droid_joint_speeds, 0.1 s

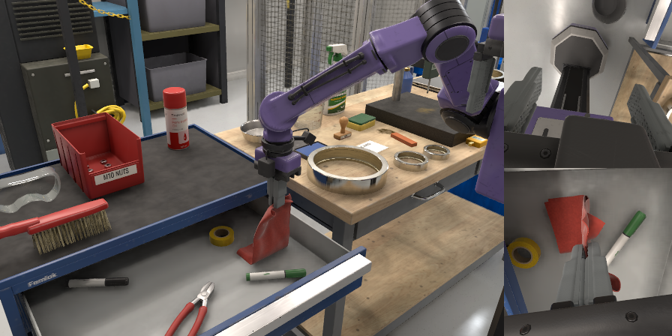R joints 137 -9 -39 100 57 -65 -43, 477 -432 154, 0 1 -100, -15 99 1, 4. L joints 144 6 74 66 94 133 -170, 424 -15 474, 0 0 -100, 0 -100 0, 94. Torso joints 762. Camera 1040 226 683, -53 -71 -46, -80 60 0

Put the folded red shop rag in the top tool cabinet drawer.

[-0.03, -0.04, 0.24, 0.13, 0.09, 0.18, -0.02, 1.00, 0.00, -0.01, 0.00, 0.00, 0.00, 0.00, 0.00, 0.00, 0.000]
